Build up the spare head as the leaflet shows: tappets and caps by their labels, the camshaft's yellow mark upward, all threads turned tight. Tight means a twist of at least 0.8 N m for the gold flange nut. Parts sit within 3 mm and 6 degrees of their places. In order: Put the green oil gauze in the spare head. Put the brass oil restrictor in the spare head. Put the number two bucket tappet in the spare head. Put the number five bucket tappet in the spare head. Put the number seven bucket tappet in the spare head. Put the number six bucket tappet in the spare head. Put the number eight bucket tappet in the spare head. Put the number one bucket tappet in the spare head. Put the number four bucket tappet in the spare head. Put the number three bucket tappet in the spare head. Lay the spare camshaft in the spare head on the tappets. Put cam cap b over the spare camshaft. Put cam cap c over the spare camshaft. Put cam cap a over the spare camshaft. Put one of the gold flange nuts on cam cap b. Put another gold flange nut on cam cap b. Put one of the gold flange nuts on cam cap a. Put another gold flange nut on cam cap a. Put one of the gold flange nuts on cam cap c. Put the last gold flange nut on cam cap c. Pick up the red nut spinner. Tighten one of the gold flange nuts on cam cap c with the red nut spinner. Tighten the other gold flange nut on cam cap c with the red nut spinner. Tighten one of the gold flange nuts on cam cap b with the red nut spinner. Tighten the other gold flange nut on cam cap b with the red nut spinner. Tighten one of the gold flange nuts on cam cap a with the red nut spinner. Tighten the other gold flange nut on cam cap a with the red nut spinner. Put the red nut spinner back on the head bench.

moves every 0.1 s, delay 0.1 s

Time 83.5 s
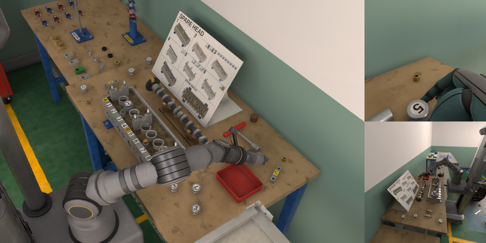C545 R571765475533571563589500454017t512519605i512559605m506537553e493689405

Rt500493500i500508500m500499503
Rt500488500i500513500m500500505
Rt500485500i500515500
Rt501489500m500500505
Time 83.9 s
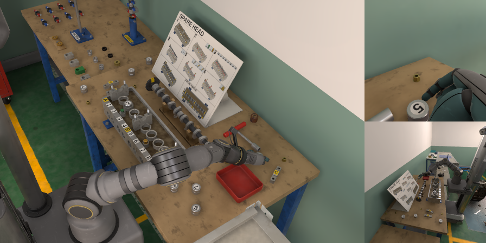C545 R571765475533571563589500454030t512510605i512569606m506537557e493689405

Rm500500505
hold
hold
Re502503496
R500496500e502503493
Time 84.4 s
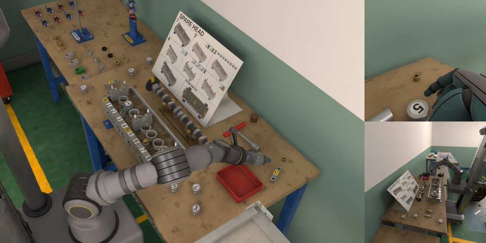C545 R571765475533571563589500454042t513502605i512577605m506537562e493689405

R500489500e502502490
R501485500497497501500e499497490
R501486500492490503500
R502488500487481505500
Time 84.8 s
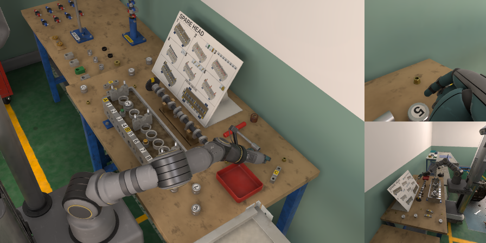C545 R571763475532571563589500454042t513502605i512577605m506537562e493689402

R503490501482475506500
R503490502479470505500
R504489503478469503500
R503489504477467501500
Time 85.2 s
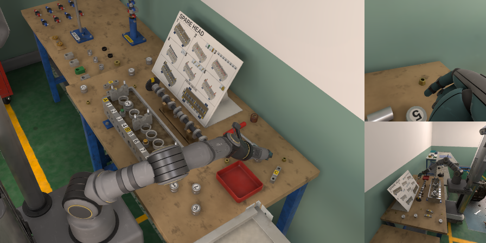C545 R571761475514583554597500475042t513502605i512577605m506537562e491685404

R502490504477467500500
R501492504476467499500
R500492504476467497500
R500493504477467494500
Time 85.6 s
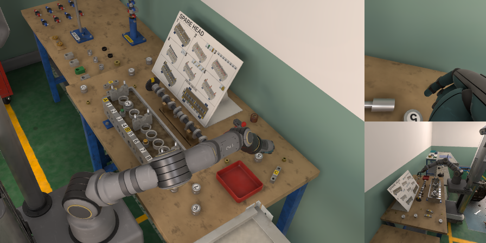C545 R571758475498594534600499509042t513502605i512577605m506537562e494689402

R499493504478468492500
R499495504481472492500
R500499503485479493500
R500503502491486495500
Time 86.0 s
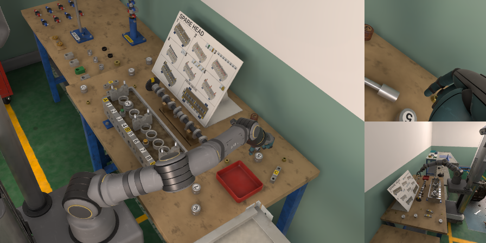C545 R571756476497600506589500545042t513502605i512577605m506537562e496694405

R500503501495492497500
hold
hold
hold
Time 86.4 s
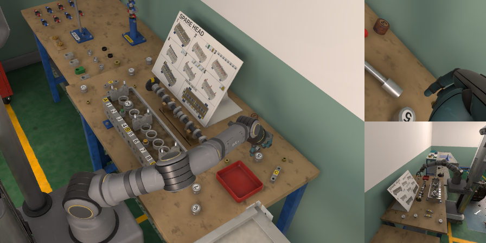C545 R571757476500600500584500554042t513502605i512577605m506537562e496695406

hold
R500509499t500504500i501496500
R500518499t500510500i501490500e503509499
R500524499t500511500i501489500
R500523499t500510500i500494500
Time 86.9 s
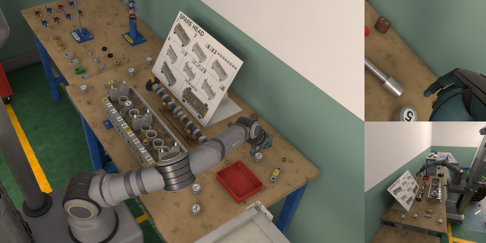C545 R571759476500600500584500554037t513505605i513573605m506537562e496696406

R500515499t500501500i500495500
R500508500t500501500
Rt500502500
Rt500502500i500497500
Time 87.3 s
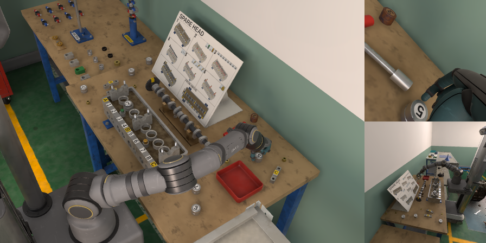C545 R571764476500600500584500554026t513512605i513565605m506537562e497698406

Rt500508499i500492499m500500499
Rt500502500i500498500m499500500
Rt500502500i500498500
Rt500504500i500496500m500500501
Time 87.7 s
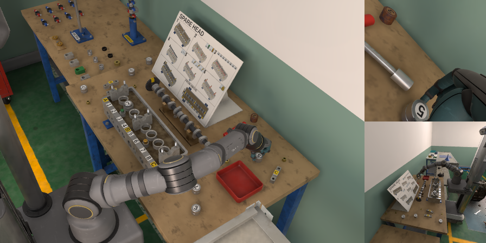C545 R571765476500600500584500554019t513517605i513560605m505537562e497698406

hold
Rt500505500
Rt500502499i500498499
Rt500506499i500494499m500500498
Rt500510498i501491498m500500497
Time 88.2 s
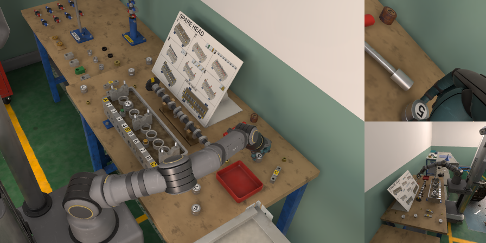C545 R571765476500600500584500554016t513519604i513558605m506537562e497698406

hold
Rt500510498i501490498m500500497
Rm500500497
hold
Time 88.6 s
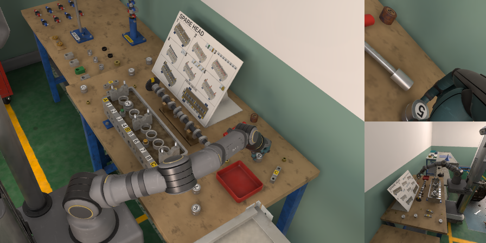C545 R571765476500600500584500554015t513520604i513557605m506537558e497698406

Rt501510498m500500497
hold
Rt501512497i502488497m500500497
Rt501516496i502484495
Rt501517496m500500498
Ri503483495m500501498
R500497499
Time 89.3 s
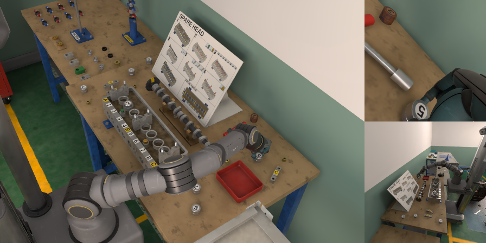C545 R571765476500600500584500554014t513520604i512557605m506537554e497698406

R500490499
R499480500
R494466501
R490455502
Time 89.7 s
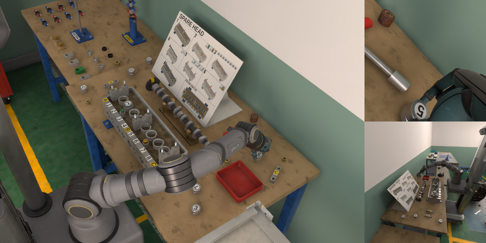C545 R571762476500600500584500554015t512520605i513557605m506538553e497697405

R490453501
R493458501e493484496
R497472500
Rt502518495
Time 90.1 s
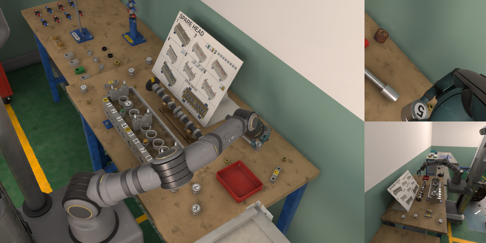C545 R569748477500600500584500554015t512520605i513556605m506538553e494691404

hold
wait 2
R500499500
R499499500
R496499503
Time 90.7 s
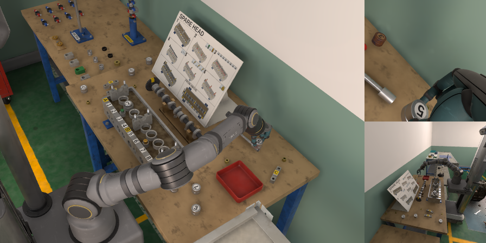C545 R569746476500600500584500554015t512520605i513557605m506538553e494690404

R488498512500498500500
R475498523500495500500e494488509
R460498535500492500500e488480514
R446497542500491500500e482472519
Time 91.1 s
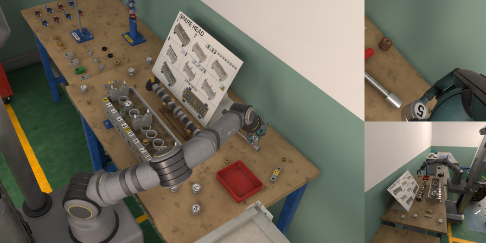C545 R563745482500600500582500557015t512520605i513557605m506538553e492687406

R434496546500490500500e475466523
R425495544500490500500e467461525
R419492538500491500500e458457525
R417489530500493501500e449456523
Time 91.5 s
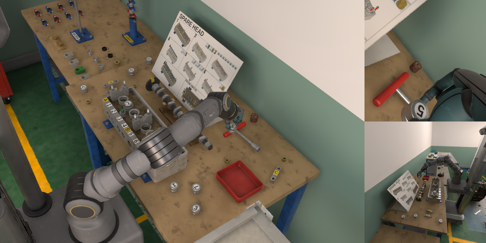C545 R544745495501600500576500565015t512520605i513557605m506538553e486679411

R417484520e440456519
R420478511500499501500e432458514
R423473502500502500500t503517496e427462506
R430468495500505500500e428468497
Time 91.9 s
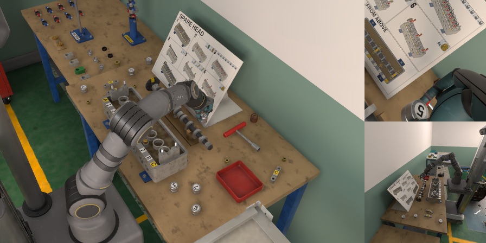C545 R515739503500600500573500568015t513520605i513557605m506538553e463662419

R438467489500507500500e435476489
R446468485500507501500e445482483
R453470483500507501500e456487478
R458473482500507501500
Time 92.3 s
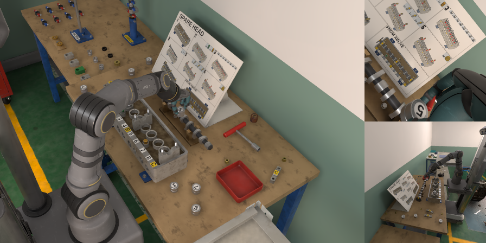C545 R499730500501600500577499563015t514520605i513557605m506538553e448656417

R462476482500507501500
R466480482499507501500
R471484483499506500500e486498477
R476488486499505500500e492499480
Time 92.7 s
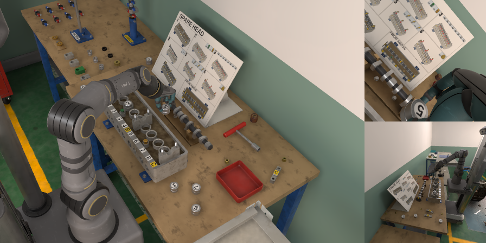C545 R485722494500600501583500556015t514520605i513557605m506538553e436653408

R482491489e497500484
R489494492499502501500
hold
hold
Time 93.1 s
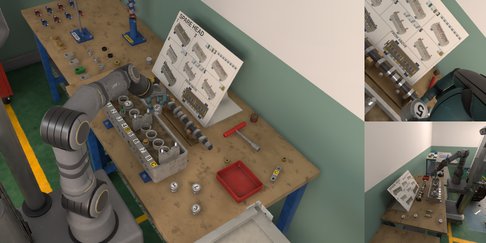C545 R480720492500600500584500554015t514520605i513557605m506538553e435653404

R500499499500501500500
hold
hold
hold
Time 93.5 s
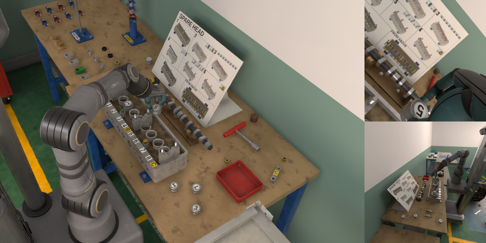C545 R480720492500600500584500553015t514520605i513557605m506538553e435653403

R502508500
R501517500
R496527500
R488533501
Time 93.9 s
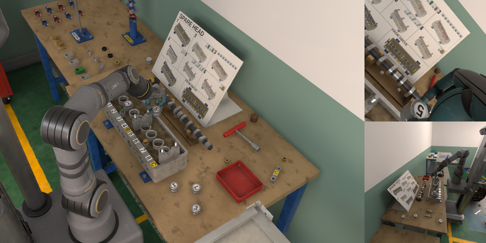C545 R480723492500600500585500553015t514520605i513557605m506538553e435653404

R476533503
R468530504
R473527504
R483524502
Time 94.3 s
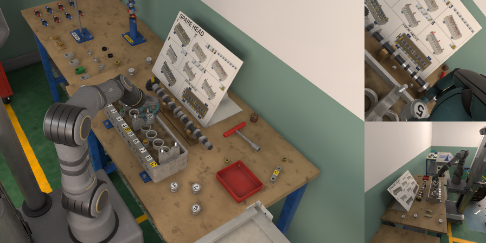C545 R473733493500600500585500553015t514520605i513557605m506538553e435653407

R493517501
hold
hold
hold
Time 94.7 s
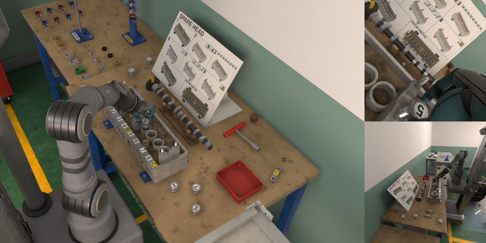C545 R470738493500600500585500553015t514520605i513557605m506538553e436653410

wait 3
R502499499
Rt501517495
hold
hold
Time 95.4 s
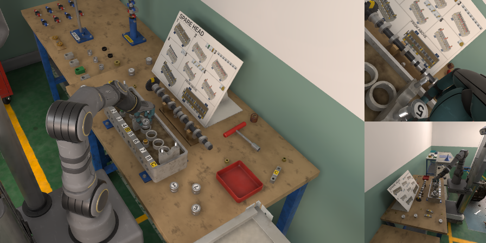C545 R470739493500600500585500553015t514520605i513557605m506538553e436653409

hold
R501502500
R501504499
R501507499
R501507499
R501508499
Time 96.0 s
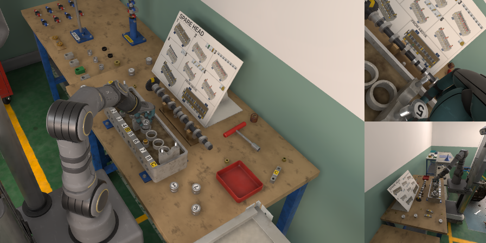C545 R470740493500600500585500553015t514520605i513557605m506538553e436653410

R501508499
hold
hold
hold
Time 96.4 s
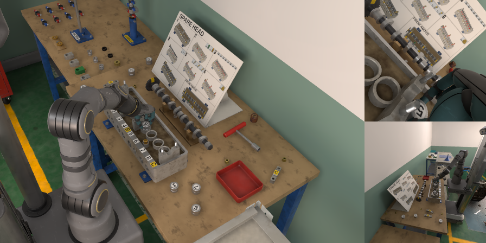C545 R470742493500600500585500553015t514520605i514556605m506538553e436654411

hold
R502500500t500509498i501491498
Rt500501500i500499500
Rt500499500i500501500
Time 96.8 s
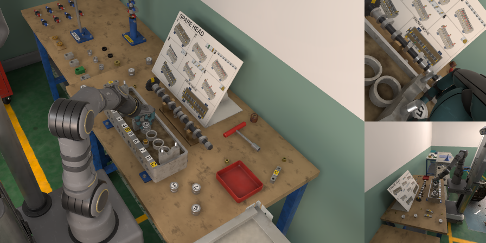C545 R470742493500600500585500553016t513519605i513557606m506538553e436654411

Rt500499500i500502500
Rt500499500i500502500
Rt500498500i500503500
Rt500493500i500508500m500499504
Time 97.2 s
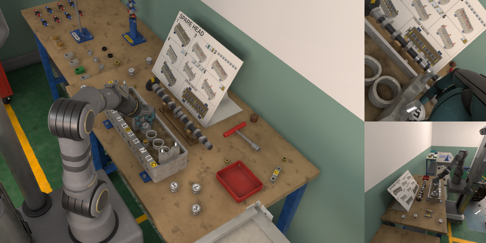C545 R470742493500600500585500553019t513517605i513559606m506538553e436654411

Rt500486499i500513500m500498506
Rt500486500i500516500m500498506
Rm500500505
Rt499496500m500500504
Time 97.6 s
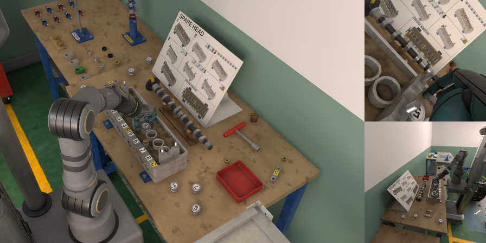C545 R470742493500600500585500553038t513504605i513573606m506536558e436654412

hold
Ri499500500
hold
R500495499
R500488499
R504479495
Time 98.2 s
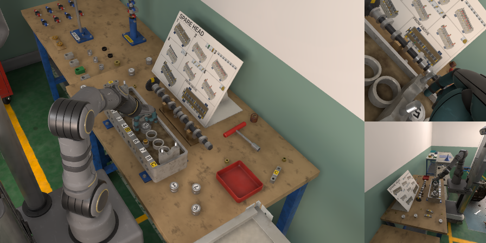C545 R470742493500600500585500553042t512502605i512577606m506536562e436653411

R511471487500499500500
R520468475
R529468464500498500500
R535472456
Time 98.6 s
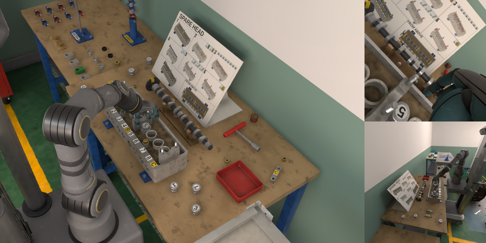C545 R473733488500600500584500554042t512502605i512577606m506536562e433653402

R539475451499498500500
R540479449499498500500
R541481448499498500500
R540484448500498500500e496510464
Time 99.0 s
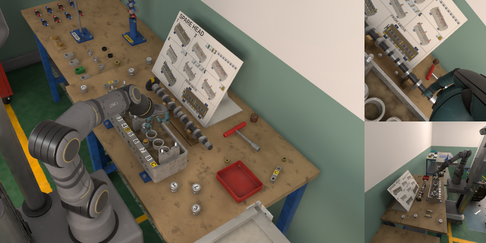C545 R485726473500600500583500556042t512502605i512577606m506536562e430655389

R540485449500498500500e499510467
R536488454
R530491463499499500500
R520494474499499500500
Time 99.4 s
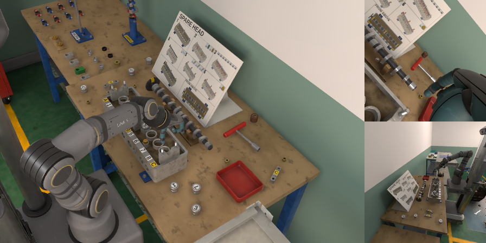C545 R496721457500600501582500558042t512502605i512577606m506536562e429658379

R512497485
hold
hold
hold
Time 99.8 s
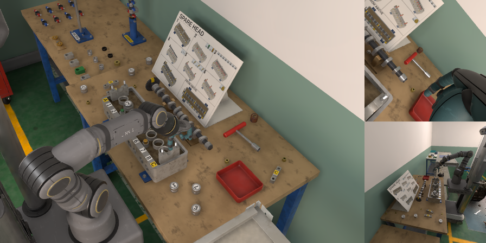C545 R500720452500600500581500558042t512502605i512577606m506536562e429658377

hold
hold
B500505500
B500514500
B500525500
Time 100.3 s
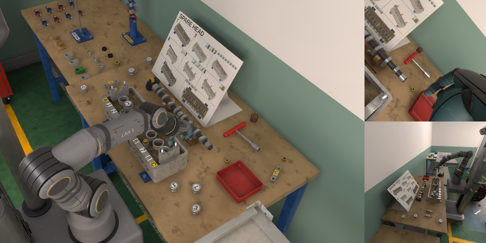C545 R500720453500600500581500558042t512502605i512577606m506536562e429658378

B500534500
B499543499
B499551499
B499559499
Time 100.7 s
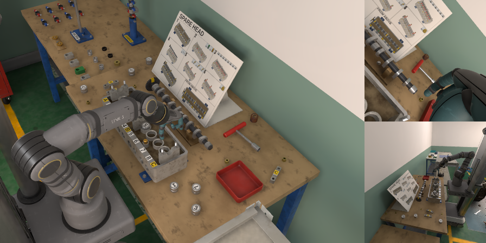C545 R491720466500600500581500558042t512502605i512577606m506536562e421658389

B500564499
B500568499
B499571500
B499572500
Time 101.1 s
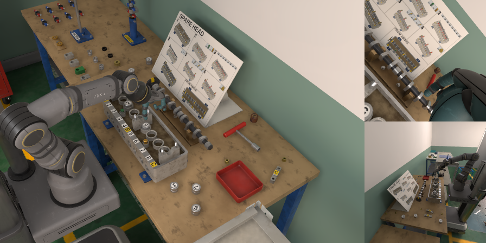C545 R475720491500600500582500558042t512502605i512577606m506536562e403658417

B499572499
B499569499
B499566499
B500561499
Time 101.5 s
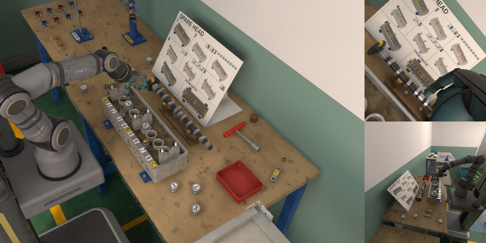C545 R459720516500600500582500558042t512502605i512577606m506536562e387658441

B500555499
B500547499
B499538500
B499529500
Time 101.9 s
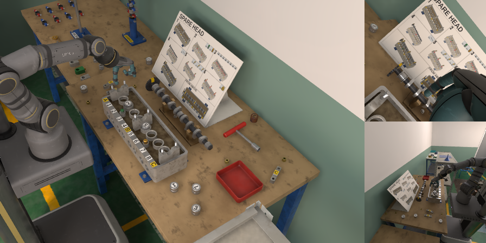C545 R448720533500600499582500557042t512502605i512577606m506536562e377658458

B500519500
hold
hold
hold
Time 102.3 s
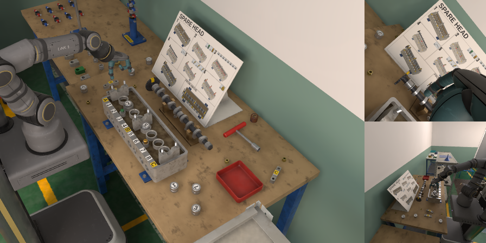C545 R446720537500600499582500558042t512502605i512577606m506536562e374658462

hold
hold
hold
hold
R501490500
